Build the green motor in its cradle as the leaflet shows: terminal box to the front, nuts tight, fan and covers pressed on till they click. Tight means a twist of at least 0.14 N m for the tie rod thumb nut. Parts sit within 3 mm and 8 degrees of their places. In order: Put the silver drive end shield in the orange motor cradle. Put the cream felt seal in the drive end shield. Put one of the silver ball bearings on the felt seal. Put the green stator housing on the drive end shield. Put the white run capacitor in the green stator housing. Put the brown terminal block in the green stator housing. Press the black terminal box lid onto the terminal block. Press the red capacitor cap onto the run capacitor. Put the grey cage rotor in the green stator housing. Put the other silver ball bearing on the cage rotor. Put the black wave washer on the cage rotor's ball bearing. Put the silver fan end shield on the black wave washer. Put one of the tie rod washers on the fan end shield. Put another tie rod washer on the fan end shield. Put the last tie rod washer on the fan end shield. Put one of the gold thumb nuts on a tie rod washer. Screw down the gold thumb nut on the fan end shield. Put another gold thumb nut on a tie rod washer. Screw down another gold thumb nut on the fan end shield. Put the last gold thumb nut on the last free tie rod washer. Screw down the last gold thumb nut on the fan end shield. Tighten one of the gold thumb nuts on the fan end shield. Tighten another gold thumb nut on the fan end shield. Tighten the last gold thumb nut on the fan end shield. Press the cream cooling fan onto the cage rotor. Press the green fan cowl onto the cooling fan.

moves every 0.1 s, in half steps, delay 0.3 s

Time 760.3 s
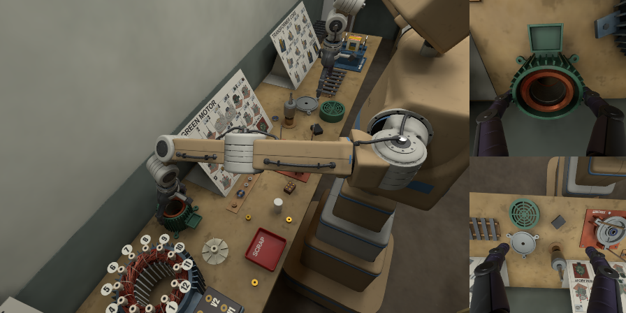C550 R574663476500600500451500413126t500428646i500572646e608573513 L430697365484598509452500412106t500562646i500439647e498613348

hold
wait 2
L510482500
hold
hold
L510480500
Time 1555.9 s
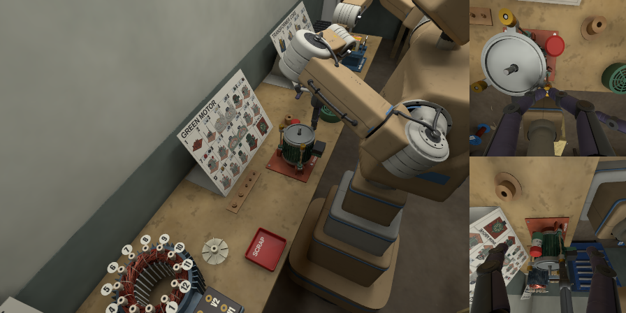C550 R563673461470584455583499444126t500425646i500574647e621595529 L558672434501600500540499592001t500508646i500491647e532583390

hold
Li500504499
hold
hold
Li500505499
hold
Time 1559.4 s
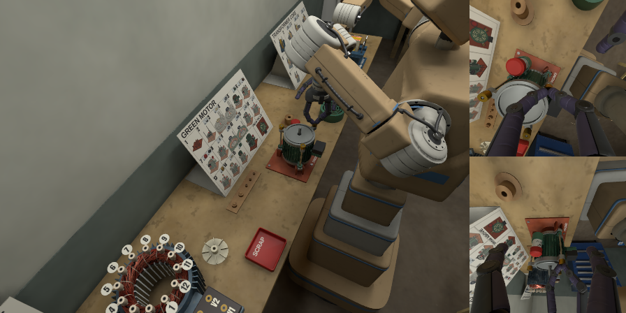C550 R563673461470584455583499444126t500425646i500574647e621595529 L558672434500600500600500493000t500509646i500493648e536577389

hold
Li500505499
hold
hold
hold
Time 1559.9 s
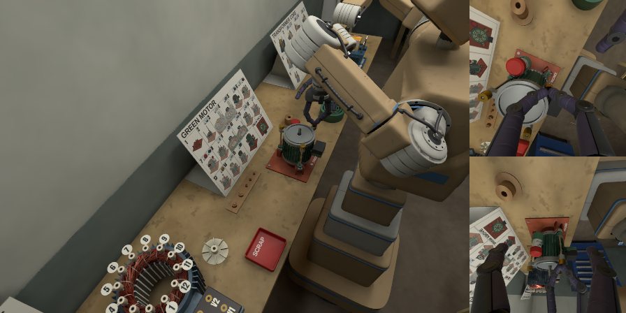C550 R563673461470584455583500444126t500425646i500574647e621595529 L558672434500600500600500493000t500509647i500493648e536577389

hold
L504504496
Lt500499500
hold
hold
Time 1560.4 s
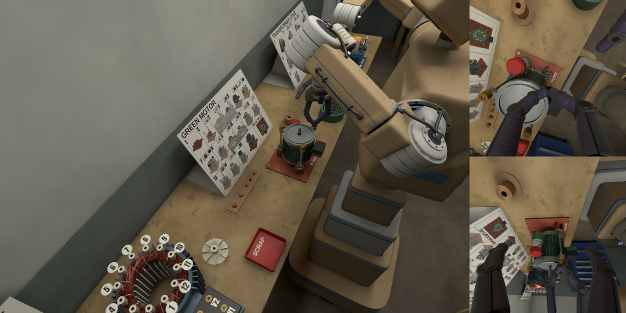C550 R563673461470584455583500444126t500425646i500574647e621595529 L558672434500600500600500494000t500509647i500494648e536577389

hold
hold
hold
hold
hold
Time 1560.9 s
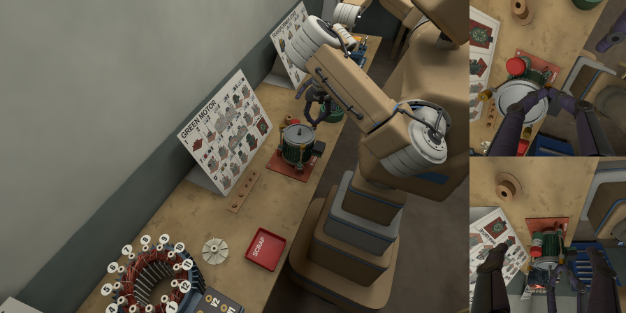C550 R563673461470584455583500444126t500425646i500574647e621595529 L558672434500600500600500494000t500508647i500493648e536577389

hold
hold
hold
hold
hold
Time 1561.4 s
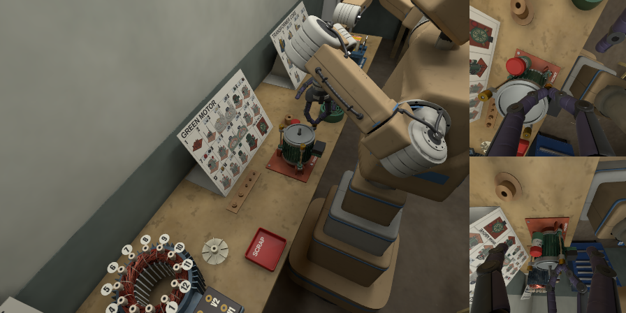C550 R563673461470584455583499444126t500425646i500574647e621595529 L558672434500600500600500494000t500508647i500493648e536577389

hold
hold
hold
hold
hold
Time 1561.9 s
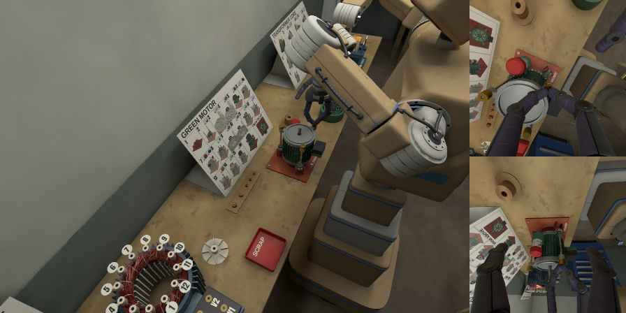C550 R563673461470584455583499444126t500425646i500574647e621595529 L558672434500600500600500494000t500508647i500493648e536577389

hold
hold
hold
hold
hold
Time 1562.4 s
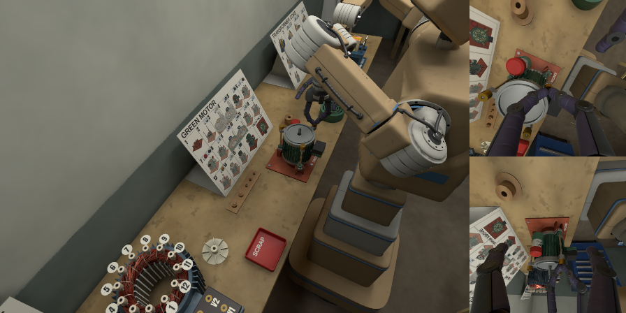C550 R563673461470584455583499444126t500425646i500574647e621595529 L558672434500600500600500494000t500508647i500493648e536577389

hold
hold
hold
hold
hold
hold
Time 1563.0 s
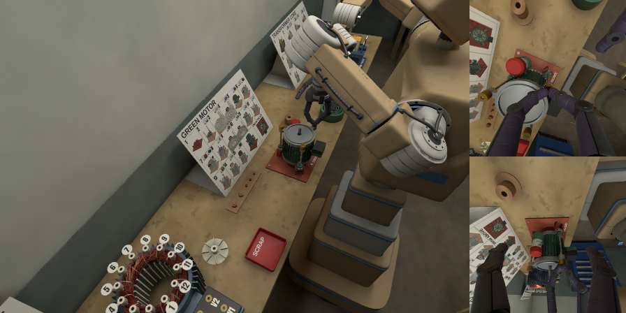C550 R563673461470584455583499444126t500425646i500574647e621595529 L558672434500600500600500493000t500508647i500493649e536577389

hold
hold
hold
hold
hold
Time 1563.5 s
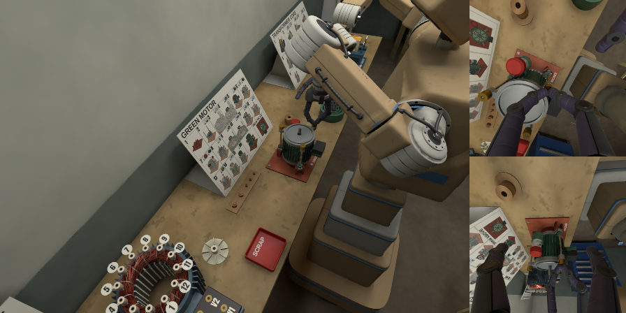C550 R563673461470584455583500444126t500425646i500574647e621595529 L558672434500600500600500494000t500508647i500493649e536577389

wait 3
Li500505499
hold
hold
L502500498500490500500
L500498498500476500500
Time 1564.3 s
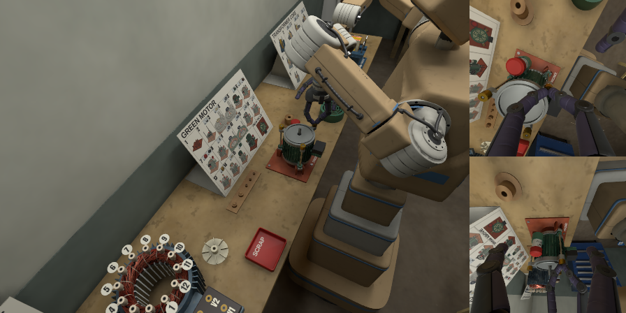C550 R563673461470584455583500444126t500425646i500574647e621595529 L558672434500600500600500493000t500508647i500493649e536577389

L500498498500456498500
L500498496500436498500
L502498496500424500500
L502498496500420500500
L502500494500422498500
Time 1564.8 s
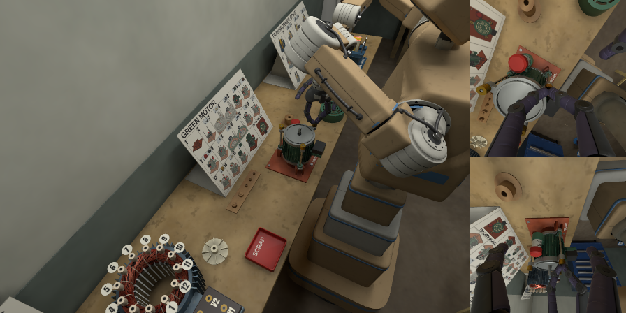C550 R563673461470584455583499444126t500425646i500574647e621595529 L558672434500600500599500515000t500509647i500494649e535578389

L504498494500422500500
L504500496500434500500i500505499
L504502498500454500500
L504502498500474500500t500499500
hold
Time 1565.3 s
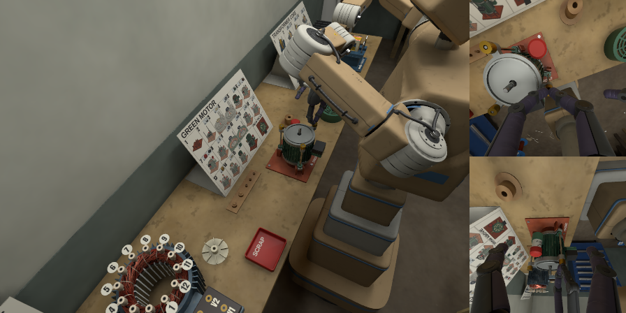C550 R563673461470584455583500444126t500425646i500574647e621595529 L557671434500600500566500575000t500509647i500494649e533582389

hold
hold
hold
hold
L502502498t500501499i500495497
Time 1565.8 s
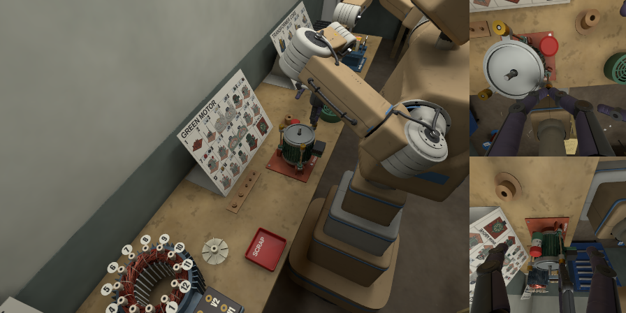C550 R563673461470584455583499444126t500425646i500574647e621595529 L558671434500600500553500585000t500509647i500494650e533583390

Li500492498
Li500492498
Lt500501500i500499498
Li500502499
Li500503500
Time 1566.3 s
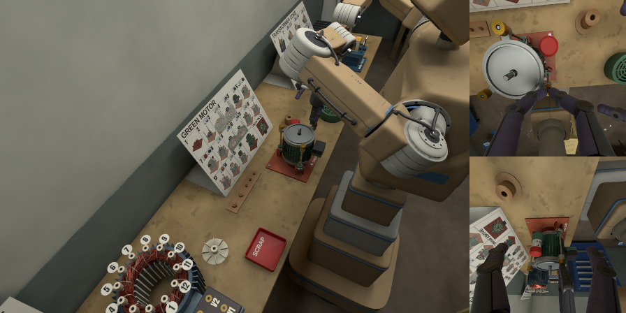C550 R563673461470584455583499444126t500425646i500574647e621595529 L558672434500600500553500585004t500509646i500489647e533583390

hold
hold
Li500501500
hold
hold
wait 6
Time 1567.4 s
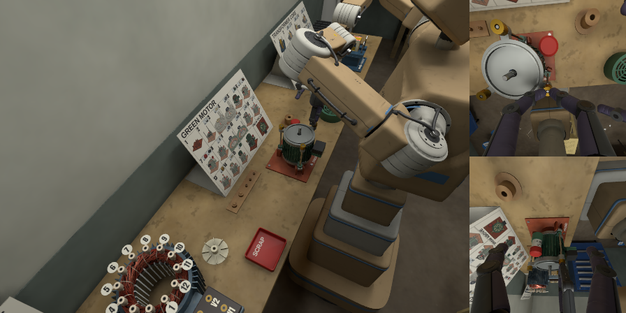C550 R563673461470584455583499444126t500425646i500574647e621595529 L558672434500600500553500585004t500510646i500490647e533583390

hold
hold
hold
hold
hold
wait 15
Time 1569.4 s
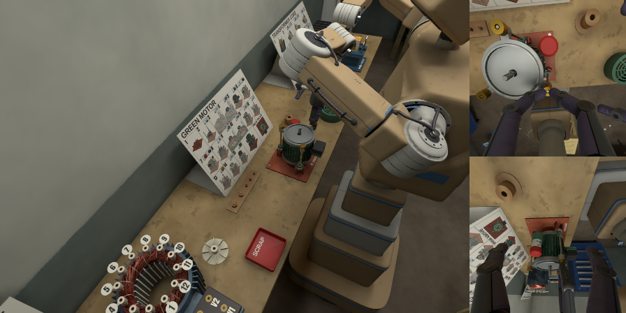C550 R563673461470584455583500444126t500425646i500574647e621595529 L558672434500600500553500585004t500510646i500490647e533583390

hold
hold
hold
hold
hold
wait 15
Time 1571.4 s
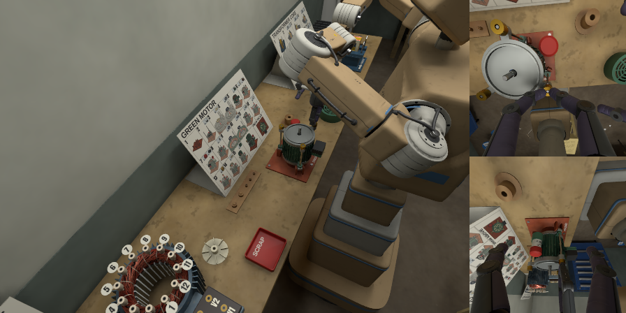C550 R563673461470584455583499444126t500425646i500574647e621595529 L558672434500600500553500585004t500510646i500490647e533583390

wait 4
Lt500499500i500502500
hold
Lt500499500
Lt500499500i500503499
hold
hold
hold
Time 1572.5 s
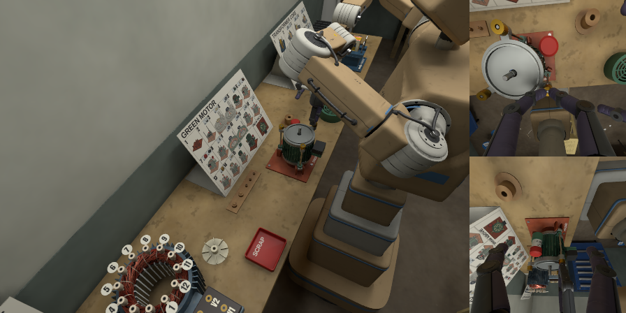C550 R563673461470584455583500444126t500425646i500574647e621595529 L558672434500600500553500585002t500509646i500491647e533583390

hold
hold
hold
hold
L502502496
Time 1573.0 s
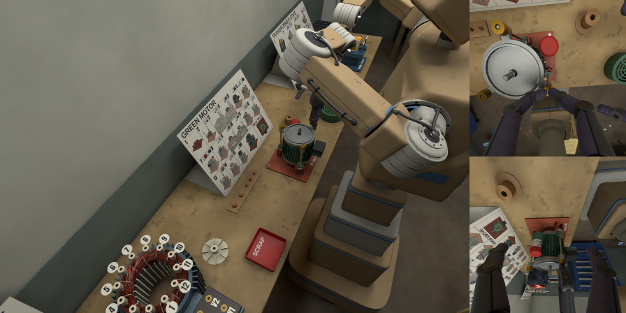C550 R563673461470584455583499444126t500425646i500574647e621595529 L558672434500600500553500585001t500509646i500491647e533583390

L502504496
L502508496
L500512496
L500514496500506500500
L498520496500514500500i500503500
L500518496500522500500
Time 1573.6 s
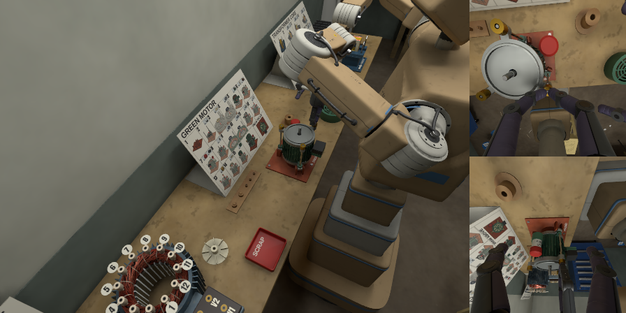C550 R563673461470584455583500444126t500425646i500574647e621595529 L558672434500600500553499585001t500508646i500491647e533583390

L500520496500532500500
L500522496500556500500
L500520496498576500500t500500501
R500498498 L498522496498590500500
L498522496500594500500e510490504
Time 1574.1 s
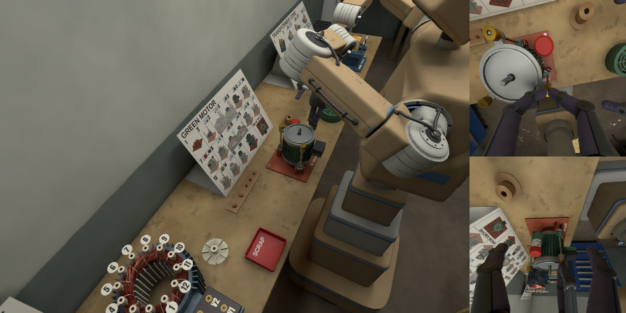C550 R563673461470584455583500444126t500425646i500574647e621595529 L558673434500600501569499573001t500508645i500490646e533582390

L500520496500592500500t500501502
L500520492498582500500
L500520492498564500500t500502502i500505499
L498520490498548502500
L498518490500528502500
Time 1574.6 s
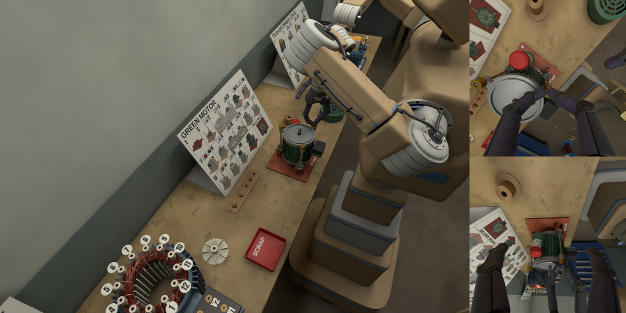C550 R563673461470584455583499444126t500425646i500574647e621595529 L558673434501600501599499511002t500507645i500489647e535578389

L500516492500516502500i500503500
L500516492498508500500i500502500
L500518494498504500500t500500501i500501500
hold
hold
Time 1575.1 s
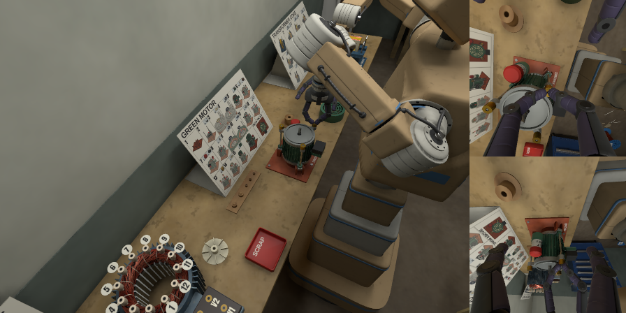C550 R563673461470584455583500444126t500425646i500574647e621595529 L558673434500600501596500473001t500509646i500491647e537576389

L500516494
hold
hold
hold
hold
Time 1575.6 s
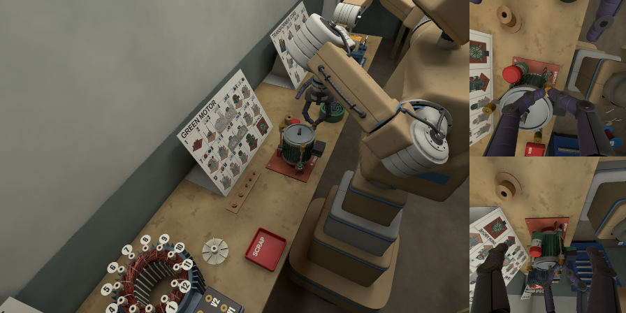C550 R563673461470584455583500444126t500425646i500574647e621595529 L558673434501600500596499472003t500508645i500489647e537576389

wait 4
L500508496t500507501i500497500
L500500496
L500494496
L500490496t500501500
L502490496
hold
hold
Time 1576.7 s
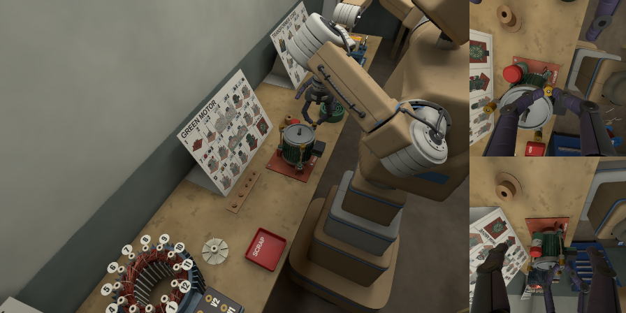C550 R563673461470584455583499444126t500425646i500574647e621595529 L558672434501600500596499472012t500515646i500486647e537575389

L502496498
hold
hold
hold
L498492494500492500500
L496486488500484500500
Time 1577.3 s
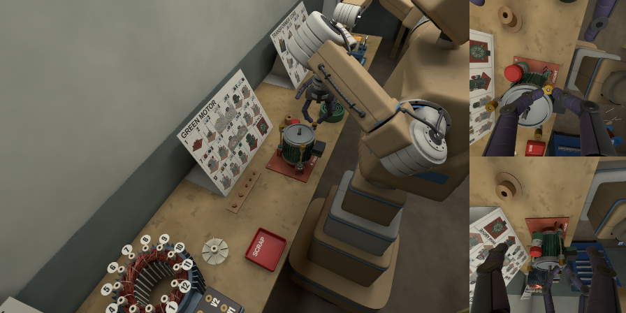C550 R563673461470584455583500444126t500425646i500574647e621595529 L558671434500600500596499472012t500515646i500486647e537575389

L492484482500474500500
L490486476500466500500
L488490472500462500500
L486494468500462500500
L486498468500464500500
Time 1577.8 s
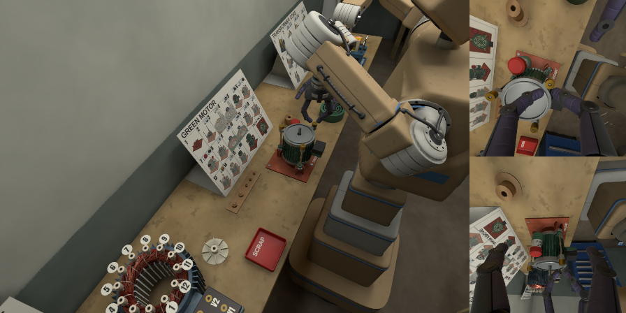C550 R563673461470584455583500444126t500425646i500574647e621595529 L557669431500600500599499485012t500515646i500486647e536574387

L486498468500464500500
L486498468500462500500
L486498468498462500500
L486498468498462500500
L486498468500462500500
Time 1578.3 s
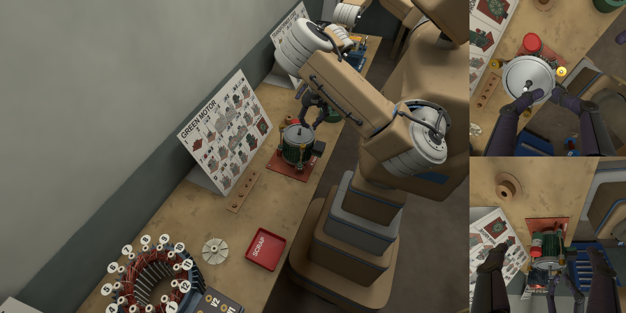C550 R563673461470584455583499444126t500425646i500574647e621595529 L553668424501600500598499519012t500515646i500486647e530574381

L484498468500462500500
L484498468500464500500
L484498468500462500500
L486498470500462500500
L488502470500462500500
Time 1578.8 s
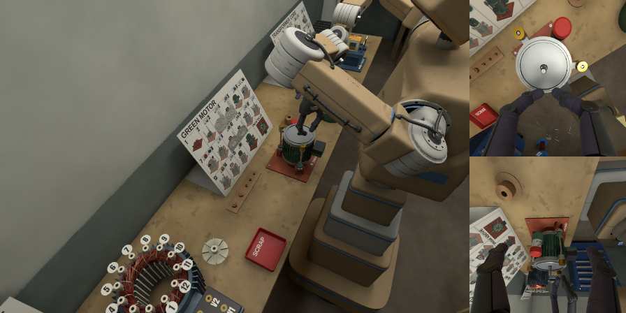C550 R563673461470584455583499444126t500425646i500574647e621595529 L548668417501600500586499552012t500515646i500486647e524575374

L490506472498464500500
L492510476498466500500
L492514482500472500500
L496514486500478500500
L498510488500484500500
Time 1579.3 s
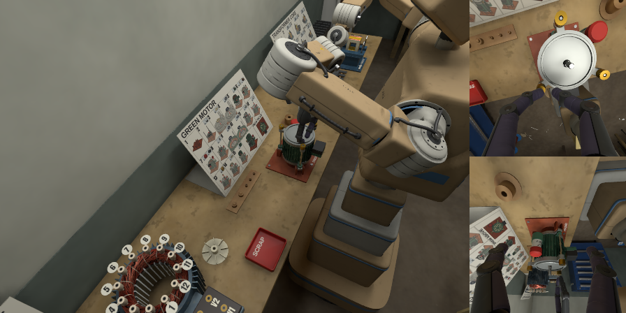C550 R563673461470584455583500444126t500425646i500574647e621595529 L544670410501600500562499579012t500515646i500486647e519577367

hold
hold
hold
hold
hold
